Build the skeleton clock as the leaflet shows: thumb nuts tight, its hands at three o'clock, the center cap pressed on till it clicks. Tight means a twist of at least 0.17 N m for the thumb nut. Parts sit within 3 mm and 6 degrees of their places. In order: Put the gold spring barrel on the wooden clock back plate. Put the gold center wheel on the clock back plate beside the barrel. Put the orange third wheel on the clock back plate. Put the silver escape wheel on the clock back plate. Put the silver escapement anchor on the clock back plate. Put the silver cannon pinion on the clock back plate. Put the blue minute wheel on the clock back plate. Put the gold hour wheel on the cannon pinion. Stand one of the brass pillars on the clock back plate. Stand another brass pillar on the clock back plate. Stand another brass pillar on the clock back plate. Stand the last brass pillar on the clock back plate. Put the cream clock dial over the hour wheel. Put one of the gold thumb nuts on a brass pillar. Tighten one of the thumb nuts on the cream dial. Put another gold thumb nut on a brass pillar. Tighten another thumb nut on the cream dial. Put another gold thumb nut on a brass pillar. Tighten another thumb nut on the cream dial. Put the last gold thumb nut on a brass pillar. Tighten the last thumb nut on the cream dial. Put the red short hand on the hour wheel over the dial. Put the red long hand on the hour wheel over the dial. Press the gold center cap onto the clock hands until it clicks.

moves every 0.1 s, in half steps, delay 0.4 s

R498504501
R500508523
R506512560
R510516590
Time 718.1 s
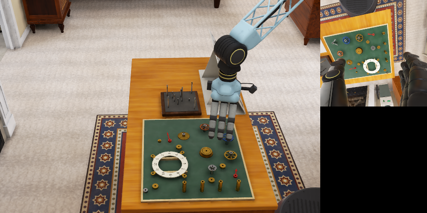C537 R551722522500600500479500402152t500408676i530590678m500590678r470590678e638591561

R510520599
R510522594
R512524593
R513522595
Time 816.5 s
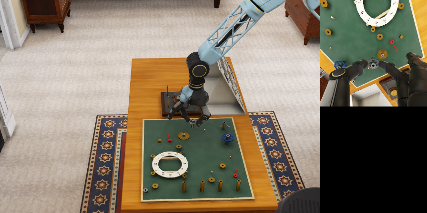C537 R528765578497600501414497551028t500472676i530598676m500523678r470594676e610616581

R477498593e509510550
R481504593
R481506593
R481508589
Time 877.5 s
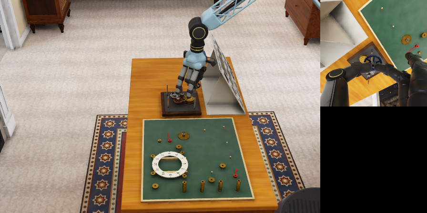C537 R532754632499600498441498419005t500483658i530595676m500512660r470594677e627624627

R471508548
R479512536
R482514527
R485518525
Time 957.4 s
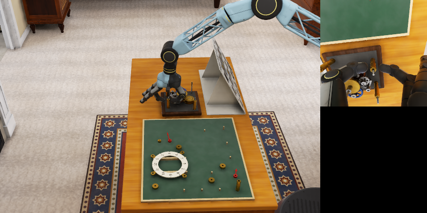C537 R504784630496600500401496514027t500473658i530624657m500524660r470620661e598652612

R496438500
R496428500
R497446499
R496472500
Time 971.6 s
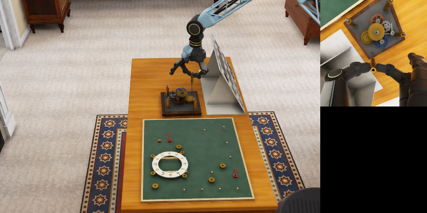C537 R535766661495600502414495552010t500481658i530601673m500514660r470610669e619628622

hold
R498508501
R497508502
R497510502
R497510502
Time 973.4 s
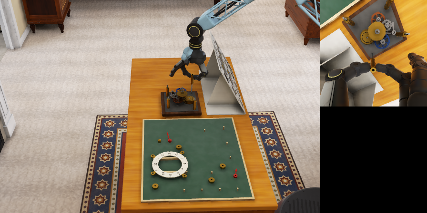C537 R535769662495600502414495552010t500481658i530601673m500514660r470607671e618630623

R497538499
R497538499
R498536501
R498534501
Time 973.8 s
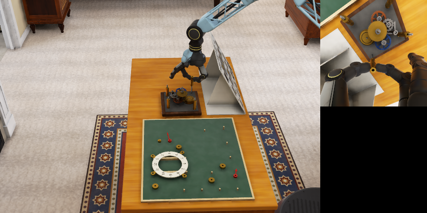C537 R535774661495600502414495552009t500481658i530601673m500514660r470606671e616633623

R498528501
R496518500
R496512500
R496510500
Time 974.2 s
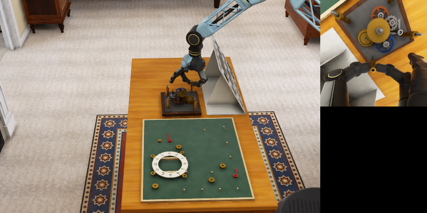C537 R535781661495600502414495552009t500481658i530601673m500514660r470606671e614637624

R497510499
hold
hold
hold
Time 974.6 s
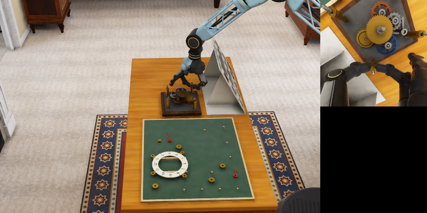C537 R535784662495600502414495552009t500481658i530601673m500514660r470606671e613639625

Rt500501500m500497499r500502498
Rt500501500m500499500r500501500
Rt500499500m500501500
Rr500502499
Rt500499499m500501499
Rt500498499m500501499r500499501
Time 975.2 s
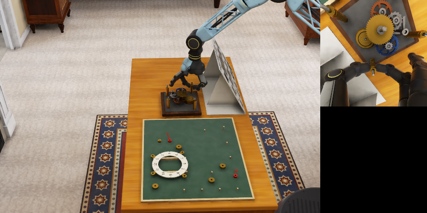C537 R535784661495600502414495552010t500480658i530601673m500514660r470605673e613639625

Rt500494500i500502499m500505499r500501499
Rt500493500i500512493m500508500r500509493
Rt500495500i500516490r500508495
Rt500498500i500516489r500516488
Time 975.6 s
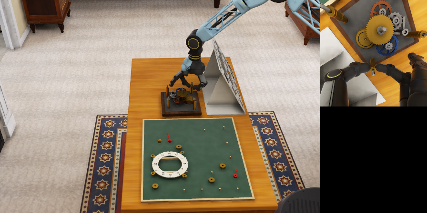C537 R534784661495600502414495552013t500479658i530601673m500516660r470607671e613639625

Ri500512491r500511492
Ri500508493r500508493
Ri500505496r500506495
hold
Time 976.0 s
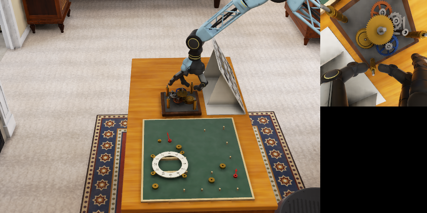C537 R534784661495600502414495552026t500473658i530613666m500523660r470611668e613639625

Rt500501500i500502499r500505496
Rr500504497
hold
R498500501
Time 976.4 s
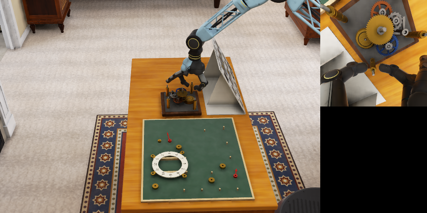C537 R534784661495600502414495552027t500473658i530624657m500524660r470621660e613639625

R498480501i500502498
R497456499
R496440500
R497440499
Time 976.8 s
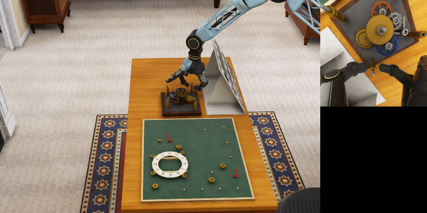C537 R535784661495600502414495552026t500474658i530623658m500524660r470624658e613639625

R498442501
R498446501
R498464501
hold
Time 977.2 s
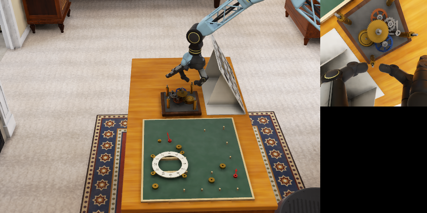C537 R534773661495600502414495552026t500474658i530623659m500524660r470624658e616632623

hold
hold
hold
R486494464499488498500
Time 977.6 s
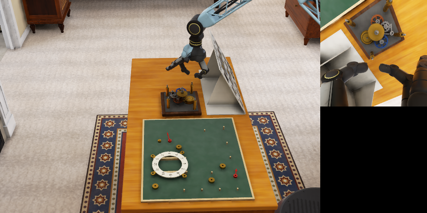C537 R535765661495600502414495552026t500474658i530623659m500524660r470624658e619628621

R475484427501478497500t500498500m500502500
R466484401501468497500t500495500m500506500
R468494400501462497500t500491500m500509500e502474468
R470506404499460498500t500489503m500511503
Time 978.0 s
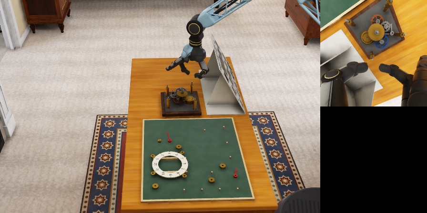C537 R534765660495600501413495550026t500474658i530623659m500524660r470624658e619628621

R473506404499460498500t500488508m500511508
R474504402499462498500t500489512m500511512
R472502403499462498500t500488515m500507513
R474504406499462498500t500489511m500507509
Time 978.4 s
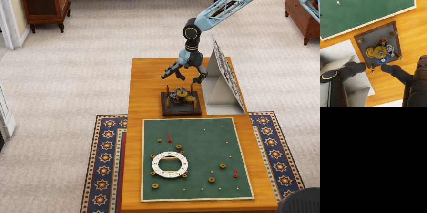C537 R528763638497600501403496524046t500465659i530623659m500534662r470624658e616625614

R471502405499460498500t500500499m500497497
R475506412499462498500t500503498m500499499
R480512424499462498500t500502500m500503503
R484520430499464498500t500495503m500509506
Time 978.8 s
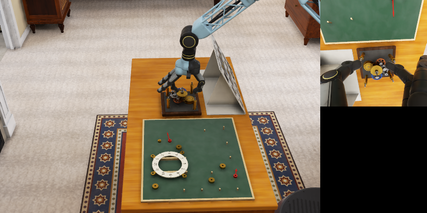C537 R523763618498600500400497497072t500450675i530623659m500545676r470624658e613624608

R482520431500462500500t500491502m500510503
R479520431500462500500t500489501m500510501
R479518433500462500500t500488500m500511500e493502488
R480518432500464500500t500488500m500511500e490504487
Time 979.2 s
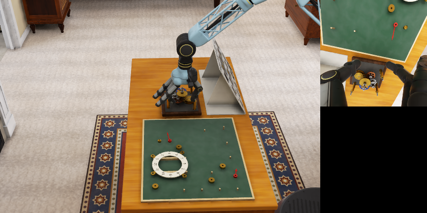C537 R520764604499600499404498473073t500451675i530623659m500548677r470624658e610626603

R481518434500464500500t500488500m500512500
R482518431500464500500t500488500m500512500
R482516431500462500500t500488501m500511500
R482516431500462500500t500488500m500511499
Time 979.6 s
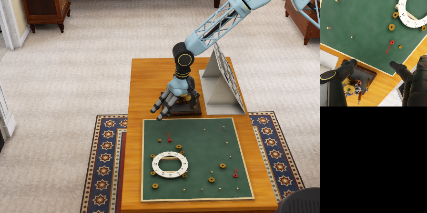C537 R517767591499600499414499449099t500438676i530623659m500560678r470624658e606629600

R481516434500464500500t500489500m500511500
R480516432500464500500t500489500m500511500
R479516431500462500500t500490501m500511500
R480518432500462500500t500490500m500508500
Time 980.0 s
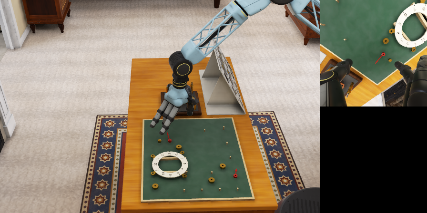C537 R514770577499600499430499429127t500424676i530623659m500575678r470624658e602632596

R480518432500462500500t500494500
R480518435500464500500t500496499
R482520431500464500500
R482520431500464500500
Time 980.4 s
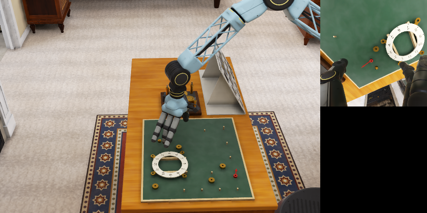C537 R510773561500600499454499411152t500410676i530623659m500590678r470624658e598637592

R482516431500462500500e487516478
R483516433500462500500e487516478
R482516436500464500500e487516475
R486520445500474500500e488512477
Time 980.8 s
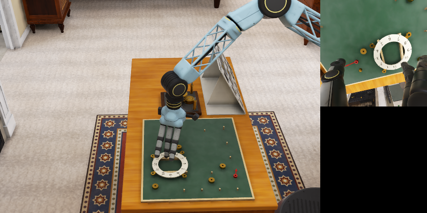C537 R507776548500600500478500402152t500407676i530623659m500591678r470624658e593642586

R487520463500484500500
R493522485
R495520496
hold
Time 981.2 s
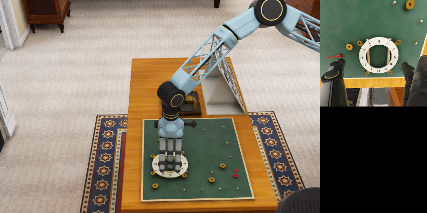C537 R504778536501600500499500400152t500407676i530623659m500591678r470624658e589649581

R498506501
hold
hold
hold
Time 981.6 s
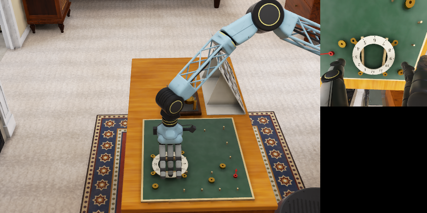C537 R504781534501600500502500400152t500407676i530623659m500591678r470624658e588651580

Ri500501499r500499500
Ri500494505r500493506
Ri500482513r500485511
Ri500473516r500476514
Ri500478511r500481511
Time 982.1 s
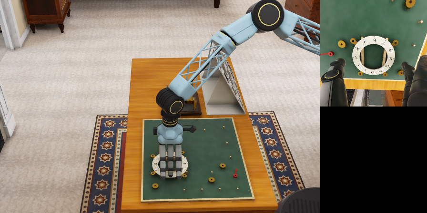C537 R504781534501600500502500400152t500407676i530623659m500591678r470623659e588651580

Ri500488505
Ri500495501r500492502
Ri500498501r500494502
hold
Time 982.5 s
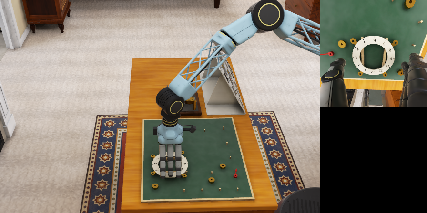C537 R504781534501600500502500400152t500407676i530593677m500591678r470597676e588651580

R497516499
R497536499
R497550499
R496546500
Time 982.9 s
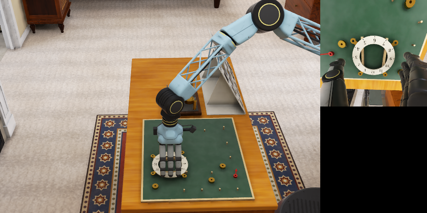C537 R504781534501600500502500400152t500407676i530591678m500591678r470591678e588651580

R497532499
R497520499
R497514499
R497512499
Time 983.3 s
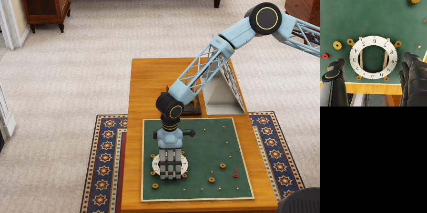C537 R504788534501600500502500400152t500407676i530591678m500591678r470591678e586655579

hold
hold
R498504501
hold
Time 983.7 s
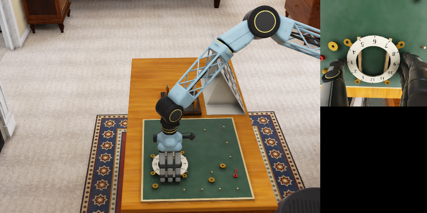C537 R504791534501600500502500400152t500407676i530591678m500591678r470591678e585657579

hold
Rt500502500i500498500m500498500r500498500
R497504499t500502501i500499500m500499500r500499500
Rt500505502i500498501m500497501r500498501
Rt500502500i500499500m500498500r500499500
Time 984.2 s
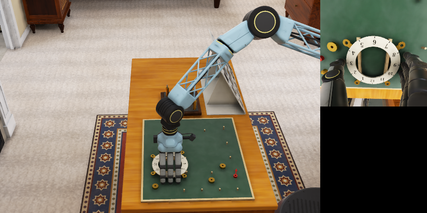C537 R504792534501600500502500400152t500409676i530589678m500589678r470589678e585657579

Rt500502500m500499500
Rt500504502i500498501m500498501r500497501
Rt500506502i500497501m500497501r500497501
Rt500499499i500500499m500500499r500500499
Ri500502499m500502499r500502499
Rt500500501i500502500m500501500r500501500
Rt500499500i500501500m500501500r500501500
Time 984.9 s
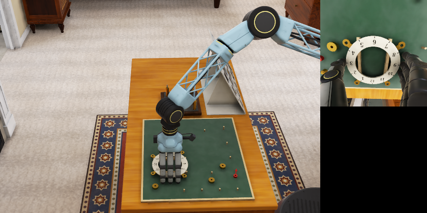C537 R504792534501600500502500400152t500412677i530588679m500587679r470587679e585657579

hold
Rt500502499i500497500m500498500r500497500
Rt500503499i500497499m500496499r500496499
Rt500503499i500497499
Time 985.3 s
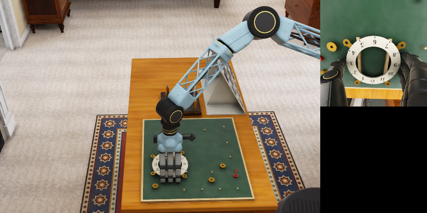C537 R504792534501600500502500400152t500411677i530588679m500587679r470587679e585657579

Rt500498499i500497499m500496499r500496499
R497504499i500495500m500501500r500495500
Rt500498500i500495500r500494500
Ri500495500r500494500
Ri500495500r500495500
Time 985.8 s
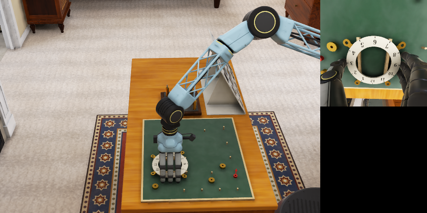C537 R504792534501600500502500400148t500412676i530583678m500584677r470581678e585657579

Ri500495500r500499500
Rt500502500i500501500m500499500r500499500
Rt500506502i500500501m500497501r500498501
Rt500509503i500498501m500496501r500496501
Rt500509503i500495501m500496501r500495501
Rm500497501r500494501
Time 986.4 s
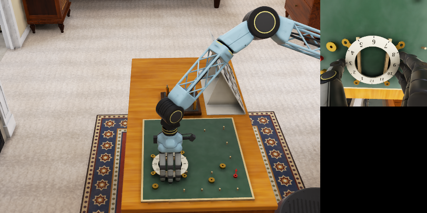C537 R504792534501600500502500400151t500411675i530577678m500585678r470576678e585657579

R497500499t500508502i500495501m500497501r500493501
R498496501
R498488501
R498484501
R497482499
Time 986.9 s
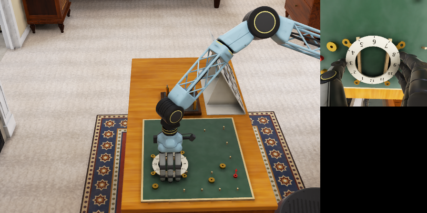C537 R504792534501600500502500400146t500413676i530577678m500582679r470575678e585657579

R497484499
R497490499
R498496501
hold
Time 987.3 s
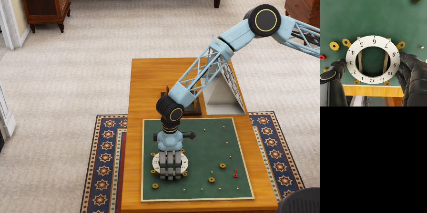C537 R504788534500600500502500400146t500413676i530577678m500582679r470575678e586655579

hold
R499488505
R499472514
R502454534
R504450554
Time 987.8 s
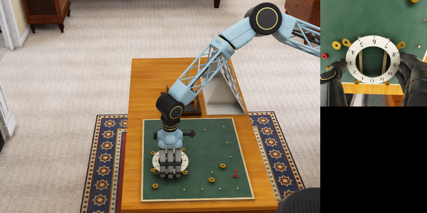C537 R504787534501600500502500400146t500413676i530577678m500582679r470575678e586654579

R505458567
R508472572
R508480575499498498500e531468551
R510482578e531468551
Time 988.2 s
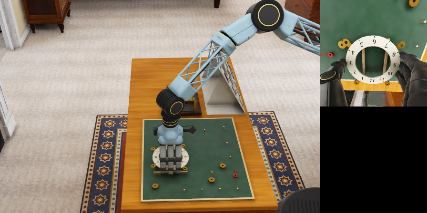C537 R504780538500600500502500400146t500413676i530577678m500582679r470575678e589648583

R511482577e532468549
R510482575e533466543
R509482574502500499500e535468542
R511480577
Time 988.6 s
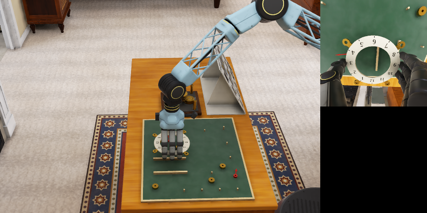C537 R506774552500600499503499400146t500413676i530577678m500582679r470575678e594644593

R510480575
R510480575
R509482574
R512482574
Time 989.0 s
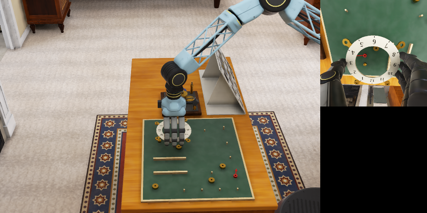C537 R508770567501600500503500400146t500413676i530577678m500582679r470575678e599640601

R512484574499498498500
R510484575
R510490578
R510494575
